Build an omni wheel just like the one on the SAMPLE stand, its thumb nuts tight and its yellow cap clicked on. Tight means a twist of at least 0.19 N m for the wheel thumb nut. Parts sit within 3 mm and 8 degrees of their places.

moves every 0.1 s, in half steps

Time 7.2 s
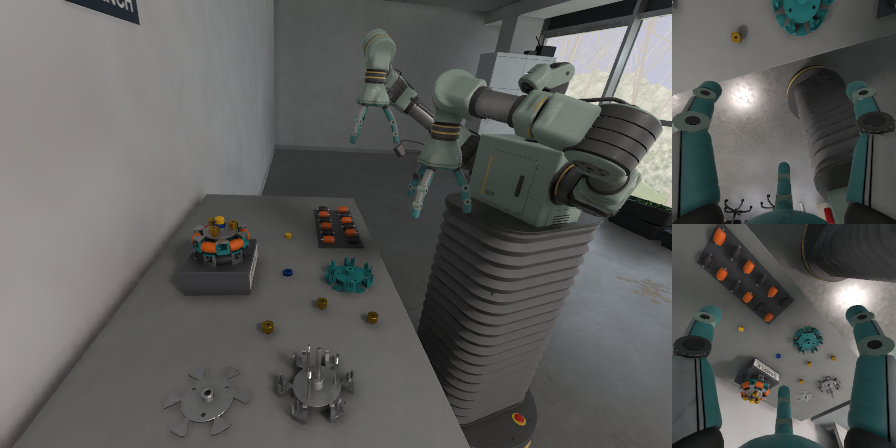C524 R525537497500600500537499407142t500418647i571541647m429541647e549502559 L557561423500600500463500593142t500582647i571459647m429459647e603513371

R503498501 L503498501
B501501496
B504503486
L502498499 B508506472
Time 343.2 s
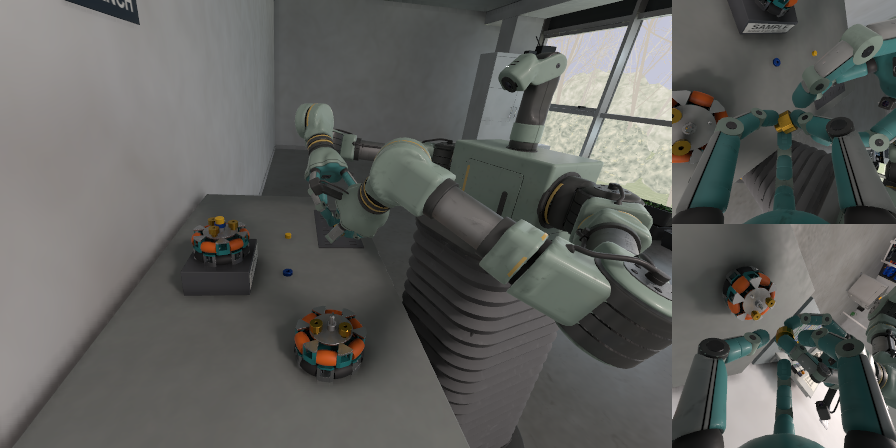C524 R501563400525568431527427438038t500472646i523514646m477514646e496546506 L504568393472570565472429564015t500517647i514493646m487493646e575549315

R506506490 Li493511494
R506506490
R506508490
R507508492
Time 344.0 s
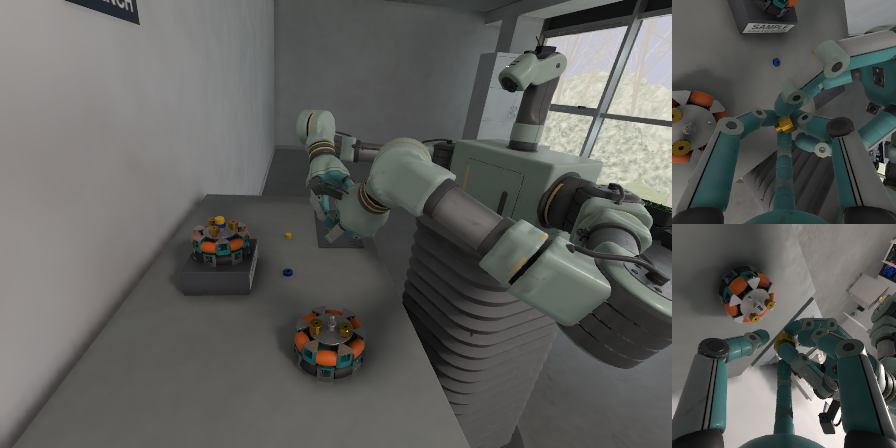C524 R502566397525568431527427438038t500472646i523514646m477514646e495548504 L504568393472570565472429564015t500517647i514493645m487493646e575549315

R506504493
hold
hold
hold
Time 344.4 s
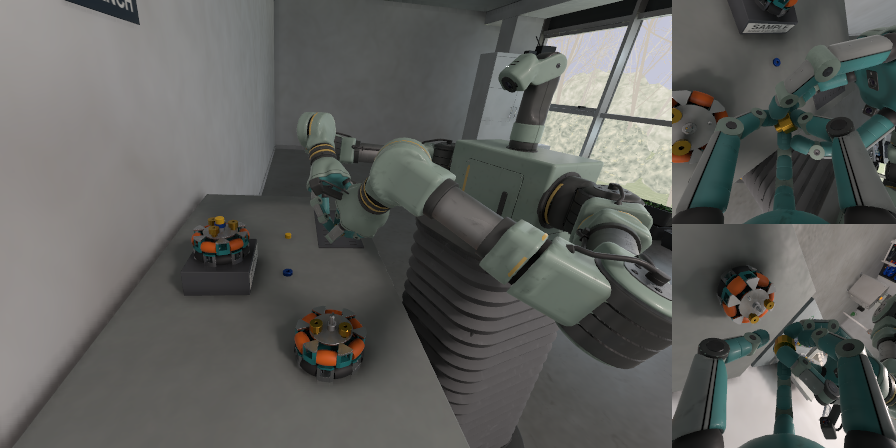C524 R503567396525568431527427438038t500472646i523514646m477514646e495548503 L504568393472570565472429564015t500517647i514493645m487493646e575549315

Rt500503500i498499500m502499500
Rt500505500i497498500m503498500
hold
Rt500504500i496498500m503498500
Rt500504500i496498500m503498500
Rt500504500i496497500m503498500 Lt500483491
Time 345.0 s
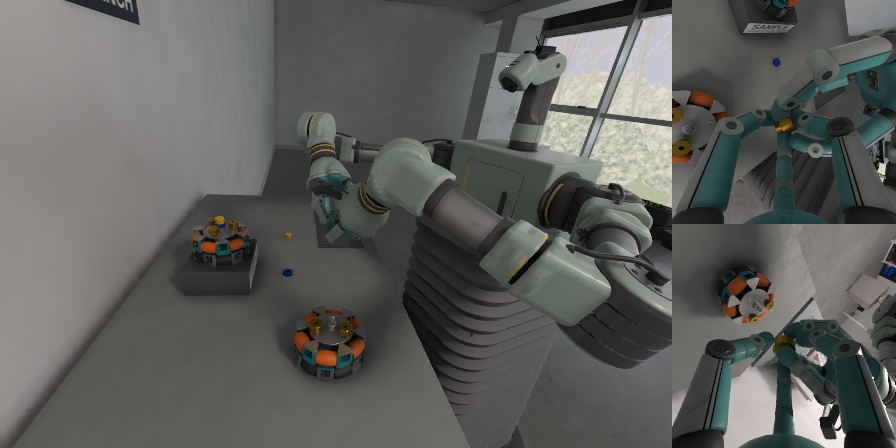C524 R503567396525568431527427438029t500479646i520512647m481511646e495548503 L504568393472570565472429564015t500517647i514493645m487493646e575549315

Rt500504500i496497500m503498500
Rt500504500i495497499m504498500
Rt500505500i494497499
Rt500499500i494496499m504498500
Rm499500500
Rt500503499i496498498m502498499
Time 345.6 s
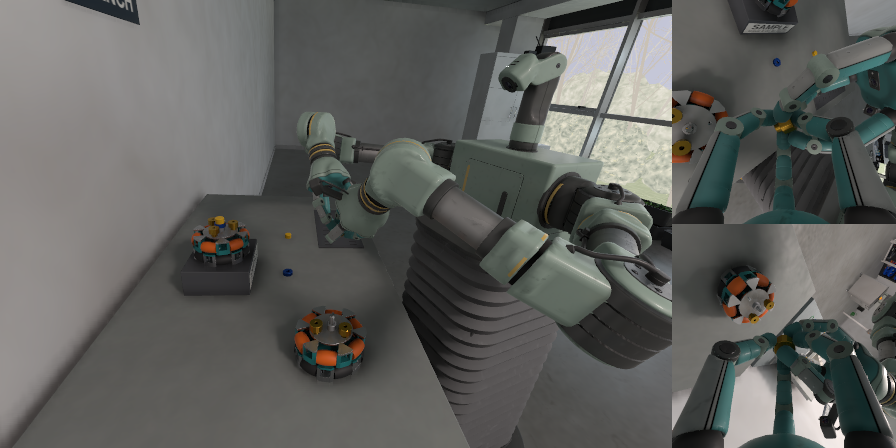C524 R503567396525568431527427438023t500481647i517510648m484509647e495548503 L504568393472570565472429564015t500516647i514493646m487492646e575549315

Rt500509497i490494495m508495496
Rt500514494i484491491m515492492
Rt500515493i482489489m517491490
Rt500510496i487492493m512494494
hold
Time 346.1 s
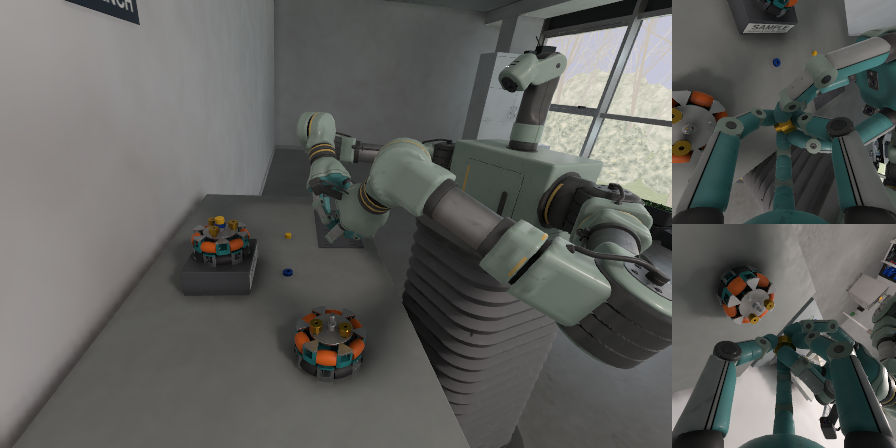C524 R503567396525568431527427438019t500484646i516510647m485509646e495548503 L504568393472570565472429564015t500516647i514493646m487492646e575549315

hold
Lt500490495i496506497m504506497
Lt500499500i500501500m500501500
Lt500501500i501499500m499499500
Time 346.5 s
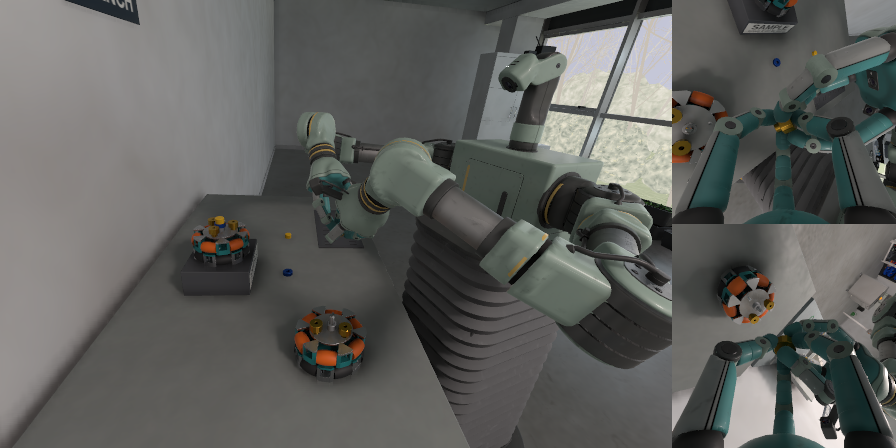C524 R503567396525568431527427438019t500484647i517509647m485509646e495548503 L504568393472570565472429564017t500517647i515492646m487491646e575549315

Lt500503500i502499500m497499500
Lt500504500i503499500m496499500
Lt500507499i507497500m493497500
Ri487494494 L503498501t500511499i511494500m487494500
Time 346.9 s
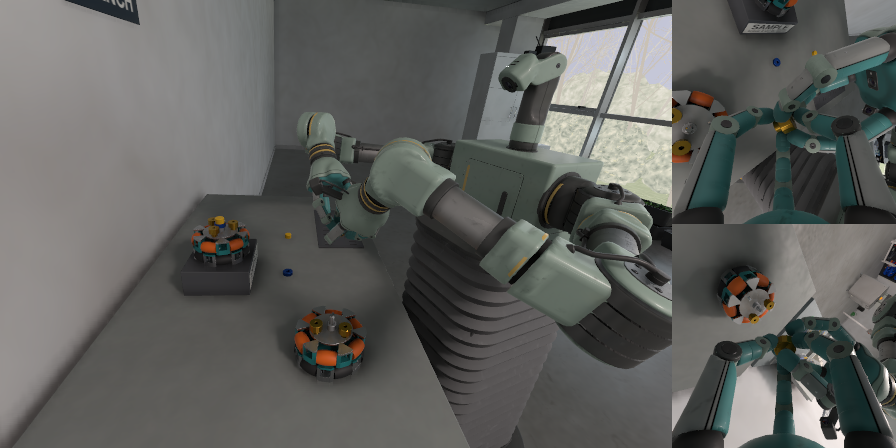C524 R503567396525568431527427438019t500484647i516509647m485509646e495548503 L504568393472570565472429564028t500523647i519490646m482489646e575549315

Lt500508500i508495501
Lt500505500m493497500
Lm498499501
L506492495
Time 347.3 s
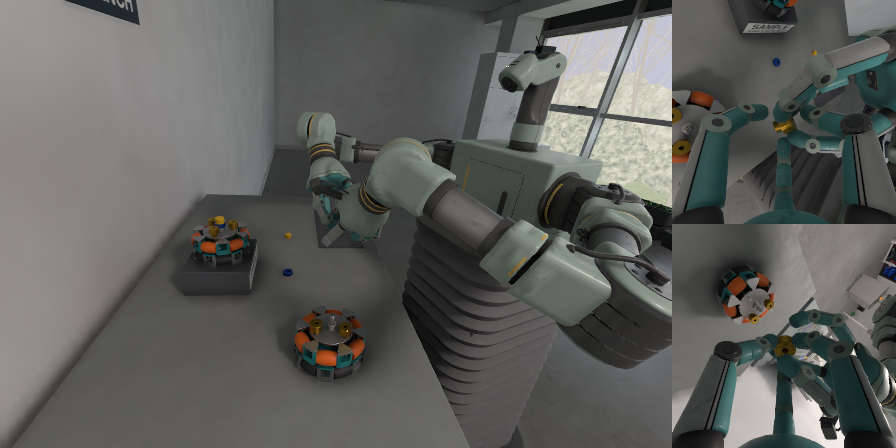C524 R503567396525568431527427438019t500484647i516510647m485509646e495548503 L504568393472570565472429564044t500530646i526486647m474484646e575549315

L511478481
L517462470i500499500
L520452462
L522450458
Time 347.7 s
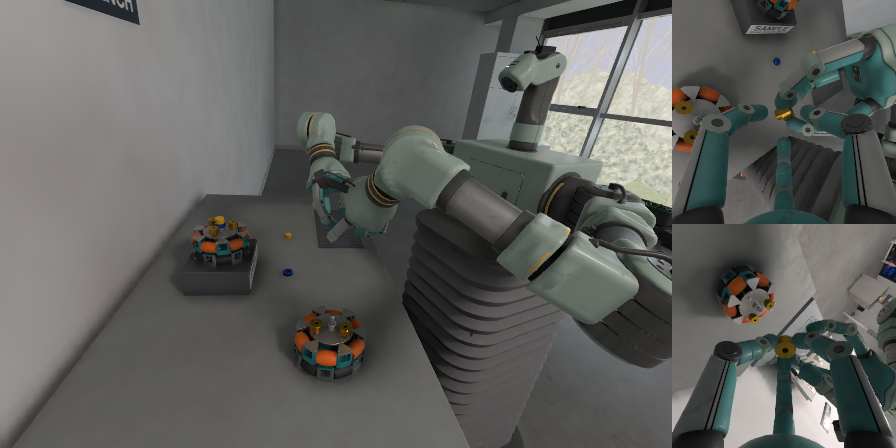C524 R503567396525568431527427438019t500484647i516510647m485509646e495548503 L507562388471570565472429564044t500530646i526485647m474485647e578546313

L521452459
L521454459
L518456463
L517464470
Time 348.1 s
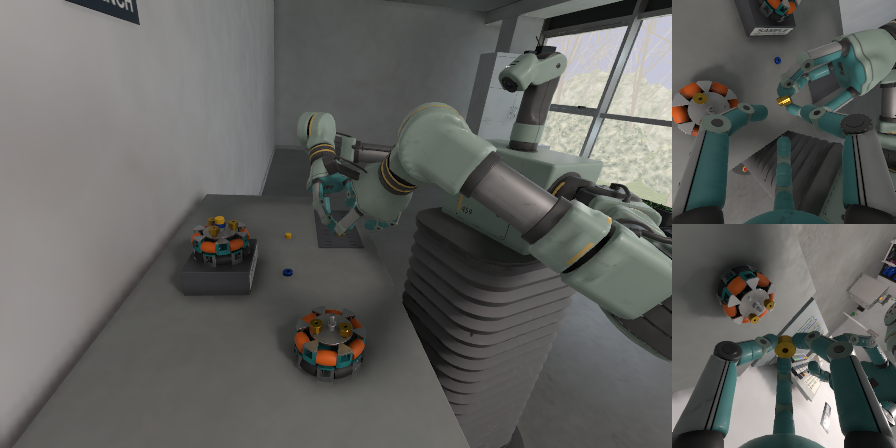C524 R503567396525568431527427438019t500484647i516510647m485509646e495548503 L510555381472570565472429564044t500530646i526485647m474485647e582542311

L512476483
hold
hold
hold
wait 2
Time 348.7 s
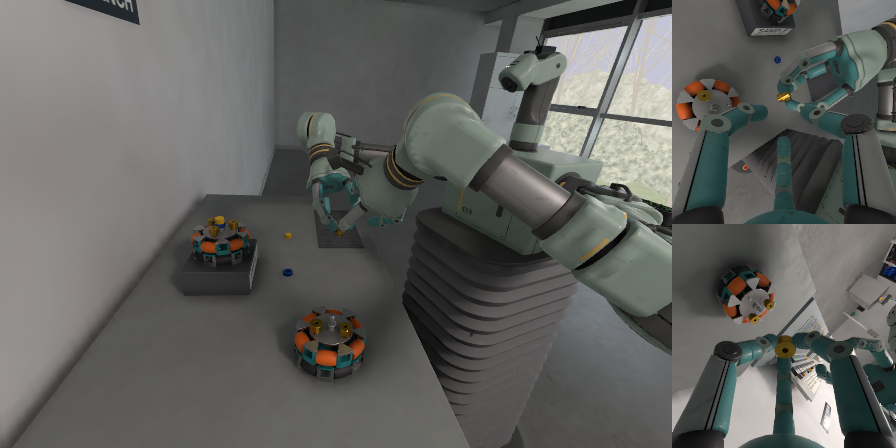C524 R503567396525568431527427438019t500484647i516510647m485509646e495548503 L511553379472570565472429564044t500530646i526485647m474485647e584541310

R504504498500486518500 L516496473488500494500
R504510494498470534500 L531496443478500491500
R504518489498452552500 L547494407464500484500
R504520485497442559500 L560494388456500481500
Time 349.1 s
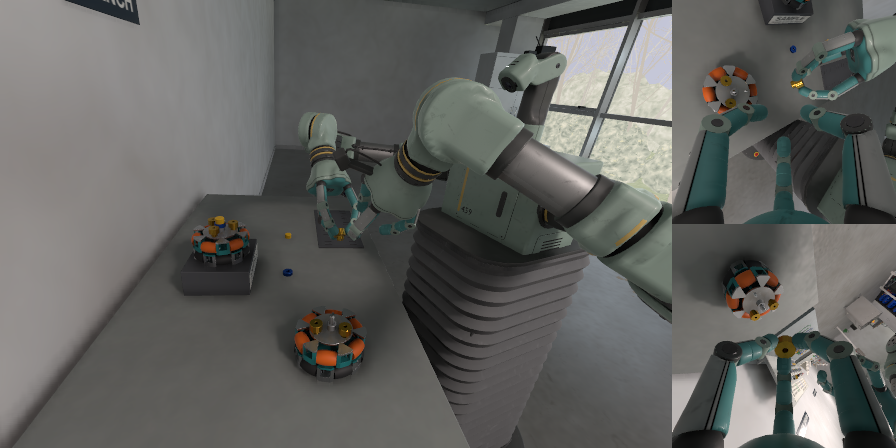C524 R503569395523571434547432443019t500484647i516510647m485509646e495547501 L514553371475578558469437571044t500530646i526485647m474485647e587536309

R504522485498436561500t500511495i487494494m513495494 L564492374450500479500
R502522486499436558500t500512494i485493493m515494493 L566492373450500479500
R503520488500436555500t500513493i483492492m516493492 L564494373449500477500
R503520488500438551500t500513493i482491491m517491491 L564496374449500477500
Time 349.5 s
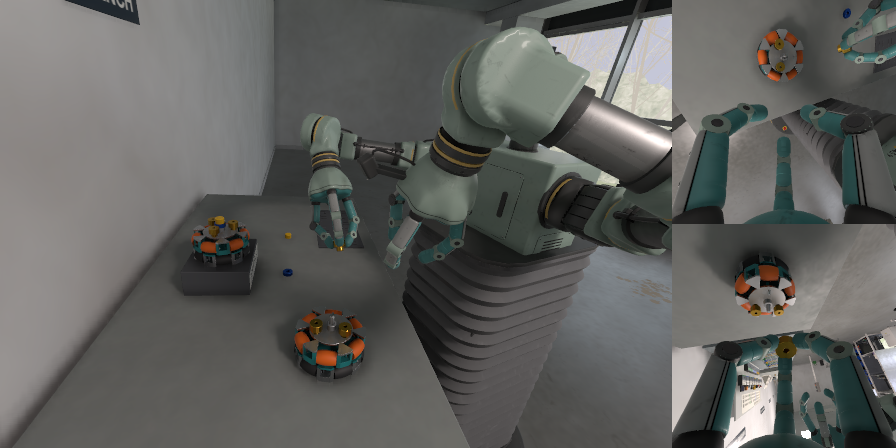C524 R503574392520580443587459474019t500485646i516511647m485510646e494543495 L527553345487595529463468587044t500530646i526485647m474485647e596523308

R503518488501438548500 L562496380449500477500
R503520488502438546500 L558496388455500479500
R504518489502438546500 L548494411463500482500
R502518490503436543500 L535496433472500487500
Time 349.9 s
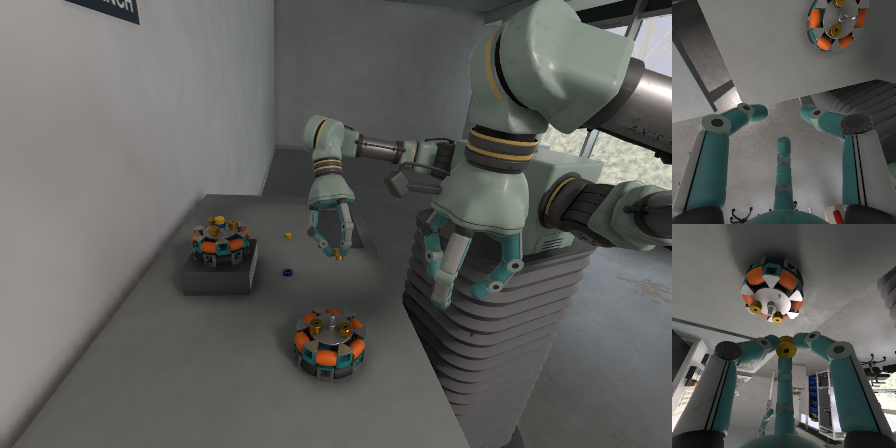C524 R503578390517585451598485508019t500485646i516511647m485510646e494539489 L536553326498600505460494592044t500530646i526485647m474485647e603514309

R502520490503434543500 L520496464481500493500
R501520488504432540500
R503520488504428540500
R503520488505426539500
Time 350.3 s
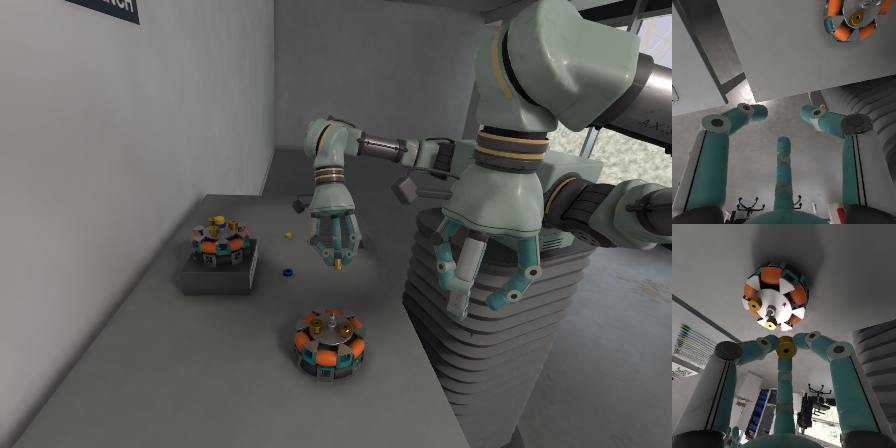C524 R503581388515590458590505543019t500485646i516511647m485510646e495536483 L538553322500600500460500592044t500530646i526485647m474485647e605512309

R502522486505420539500
R502524486507418539500
R502524486507414539500
R504524485509410538500
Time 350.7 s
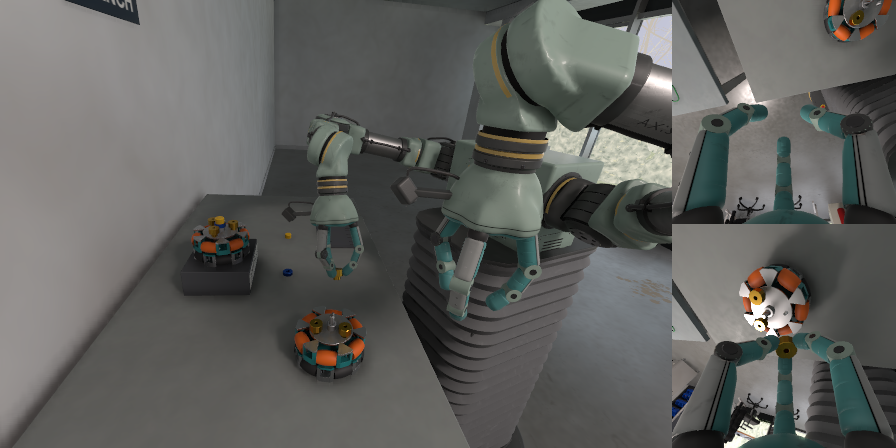C524 R503586385511595470551521583019t500485646i516511647m485510646e497532474 L538553322500600499460501592044t500530646i526485647m474485647e605512309

R502526486510408535500
R502526486513406532500
R502526486514404529500
R504526485515404526500
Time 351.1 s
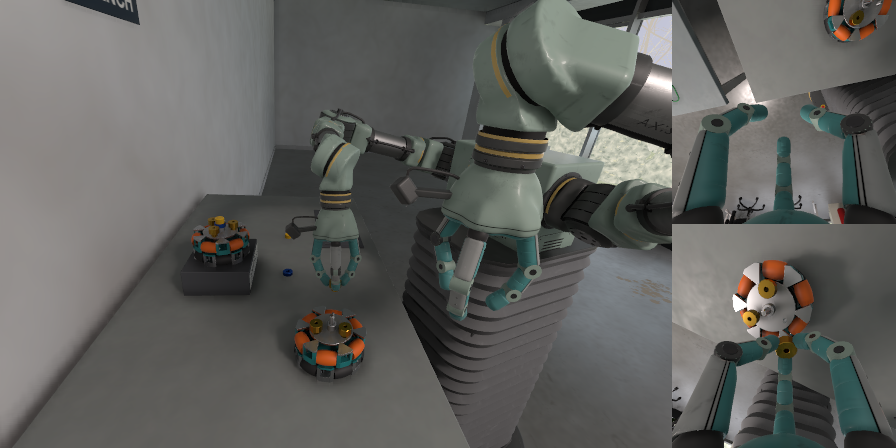C524 R503592382506598482494518598019t500485646i516511647m485510646e499529465 L538553322500600499460501592044t500530646i526485647m474485647e605512309

R504526485513402523500i481492490m517491490
R502526486514404520500
R503526488517406516500
R503524488517412512500
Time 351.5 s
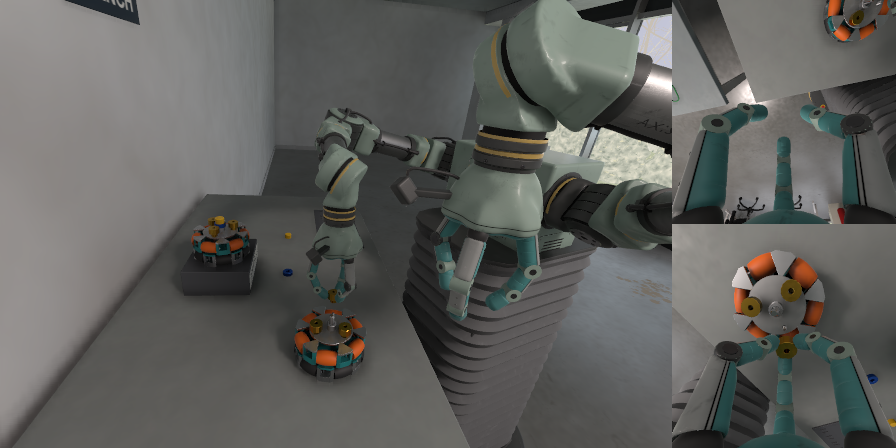C524 R503597380502600494441506580019t500486646i516511647m485510646e503527455 L538553322500600499460501592044t500530646i526485647m474485647e605512309

R504518489513428509500
R501512493510448506500
R502504499506470504500t501509495i485492492m515493492
R501500502t501507497i487494494m513494494
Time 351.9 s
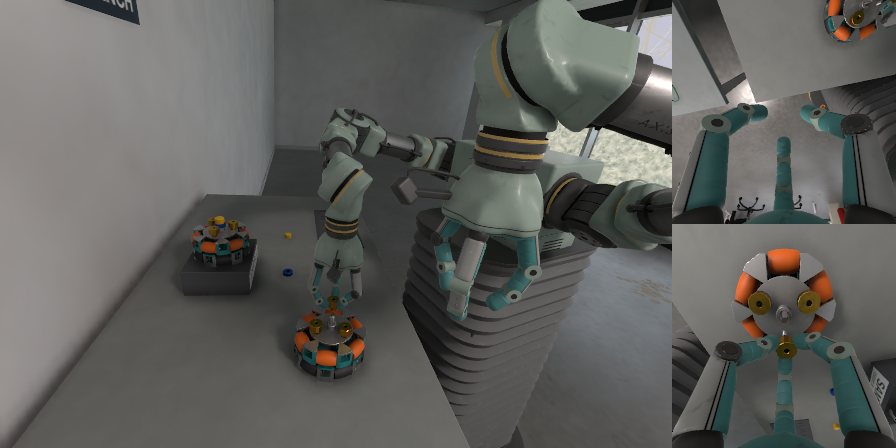C524 R503599378500600500419500559019t500485646i516511647m485510646e506527448 L538553322500600499460500592044t500530646i526485647m474485647e605512309

hold
Ri486494493
Rm514494493
hold
hold
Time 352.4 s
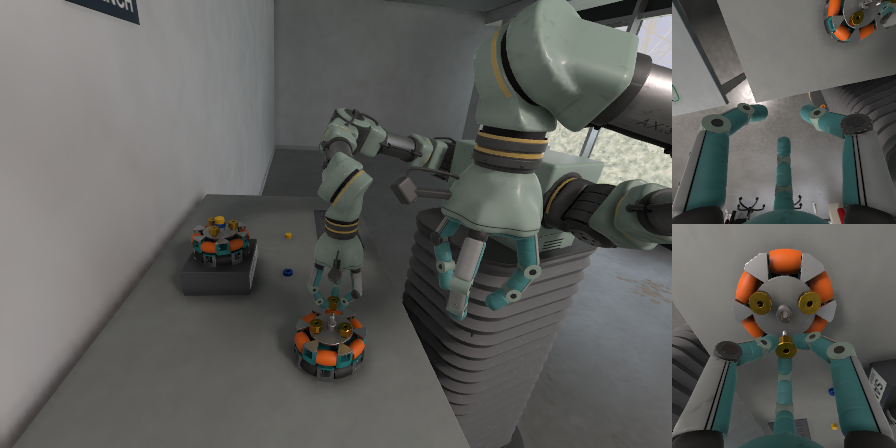C524 R503599378500600500419499559019t500485646i516511647m485510646e507527448 L538553322500600499460500592044t500530646i526485647m474485647e605512309

hold
R501496506 L500496504
hold
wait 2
L502498504
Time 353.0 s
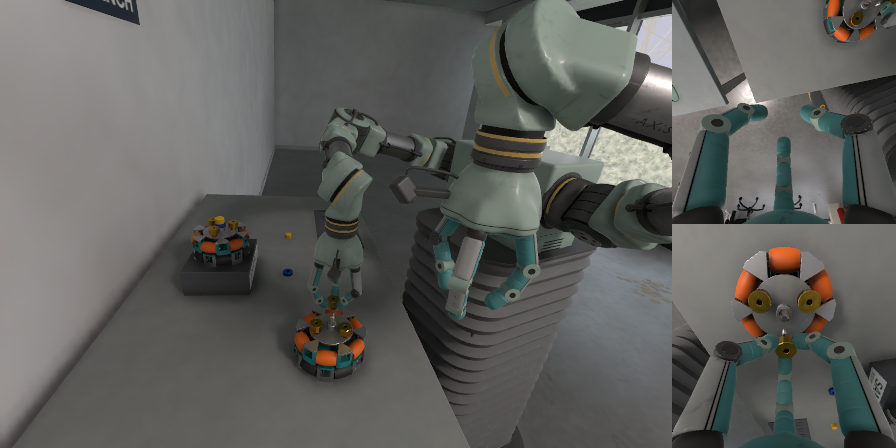C524 R503599378500600500419500559019t500485646i516511647m485510646e506527448 L538552323500600499460500592044t500530646i526485647m474485647e604512309

hold
R503498501
R504500500
R505504502
R504506503497500499500
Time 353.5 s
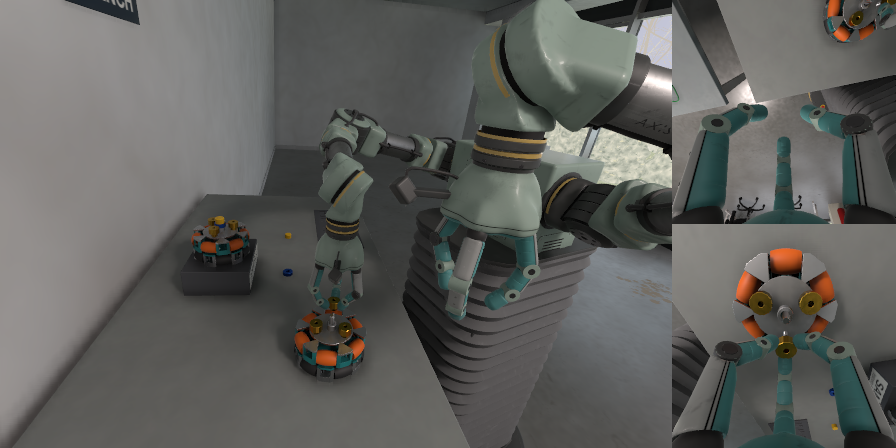C524 R503600378500600500419499559019t500485646i516511647m485510646e507527448 L538553323500600499460500592044t500530646i526485647m474485647e604512309

R504508503
R502510504
R502510504500500500500
R502510504
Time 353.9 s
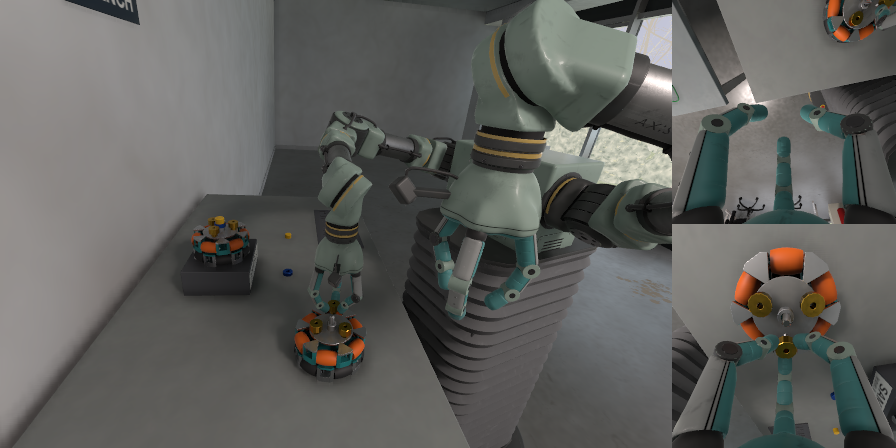C524 R503602378500600499419500559019t500485646i516511647m485510646e506529448 L538553323500600499460500592044t500530646i526485647m474485647e604512309

R502510504
R504510503
R502508504
hold
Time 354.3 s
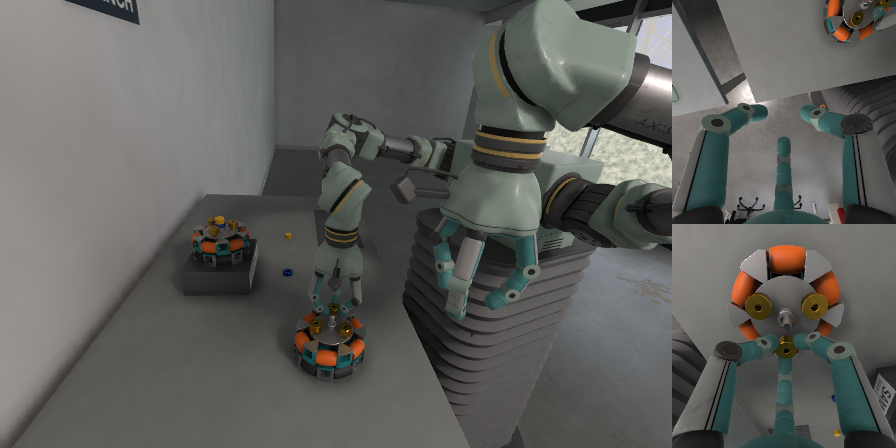C524 R503604378500600500419500559019t500485646i516511647m485510646e506530448 L538553323500600499460500592044t500530646i526485647m474485647e604512309

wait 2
Rt500504498i493496497m507497497
Rt500499500i499500500m501500500
Rt500498500i501501500m499501500
Rt500497500i502501500m498501500
Rt500497500i503502500m497502500
Rt500497500m497502500
Rt500497500
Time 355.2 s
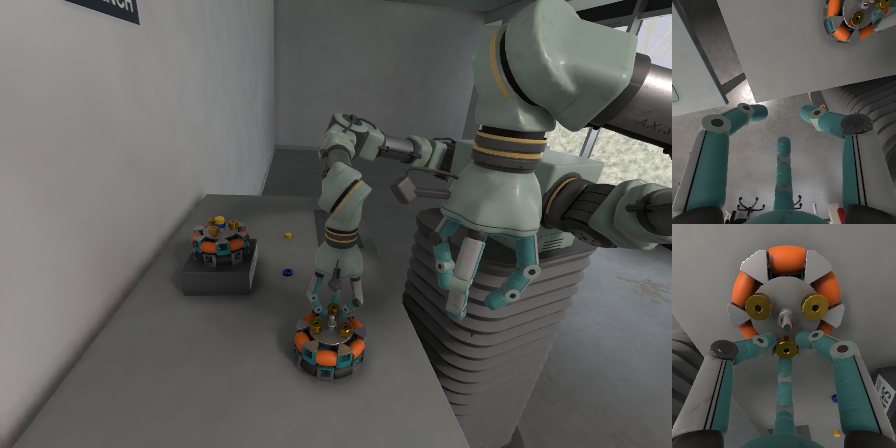C524 R503604378500600500419500559027t500481646i520513647m482512647e506530448 L538553323500600499460500592044t500530646i526485647m474485647e604512309

R502498504t500497500i500499499m499500500
Rm499499500
Rt500498500
R501490502
R501474502
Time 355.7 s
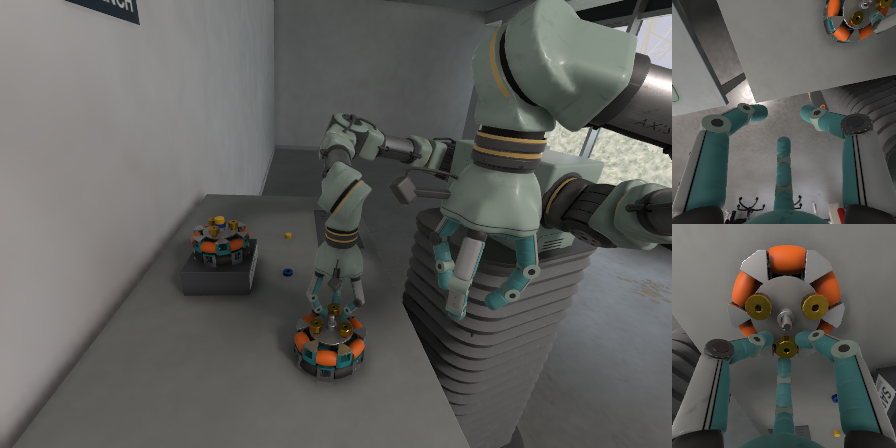C524 R503604378500600500419500559030t500477646i519512646m480512647e506530448 L538553323500600499460500592044t500530646i526485647m474485647e604512309

R501462502i501499500
R504458503
R504468505
R502480504
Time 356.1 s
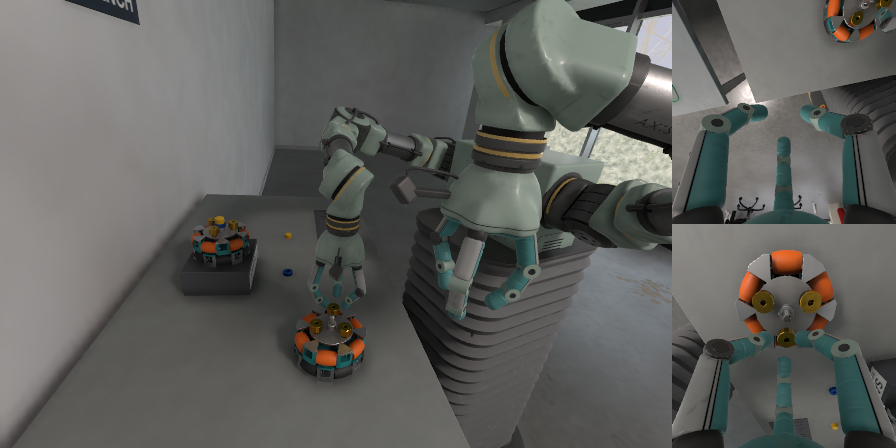C524 R504598378500600499419500559030t500477646i520511647m480512647e506526448 L538553323500600499460500592044t500530646i526485647m474485647e604512309

hold
hold
hold
hold
R500500504500466500500t500508500i493496500m507496500
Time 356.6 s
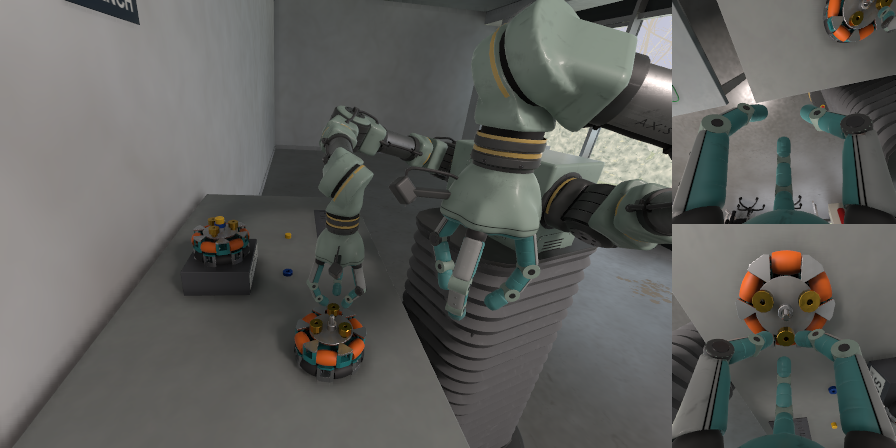C524 R503597378500600499419500559030t500477646i520511647m480512647e507526448 L538553323500600499460500592044t500530646i526485647m474485647e604512309

R499502507502432499500t500511500i490494500m510494500
R499502507502406499500t500507500i494497500m505497500
R500500504500398500500t500508497i489494495m511493495
R502498504500398500500t500502500i497499500m503498500
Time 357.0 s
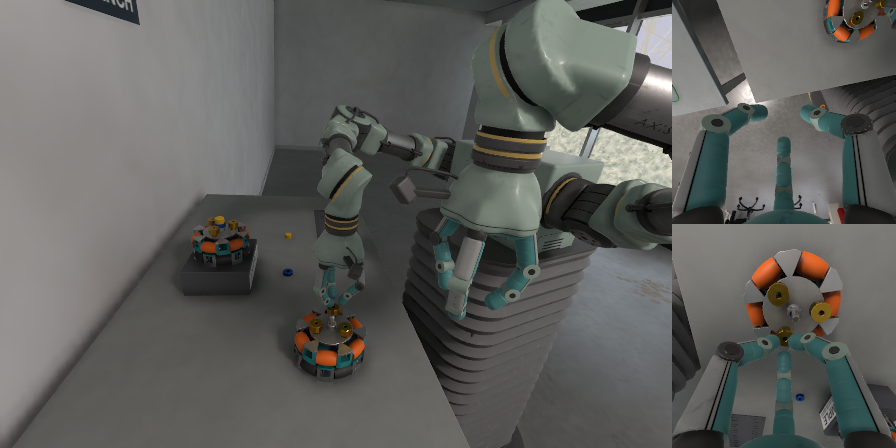C524 R503598379500600500401500517011t500487646i512507646m488507646e507525448 L538553323500600499460500592044t500530646i526485647m474485647e604512309

R502498504500396500500t500507497i490495495m510494495
R502498504500398500500t500514492i482490488m518490487
R502498504500398500500t500501500i498499499m502499499
R502504504500398500500t500501500i498499499m503499499
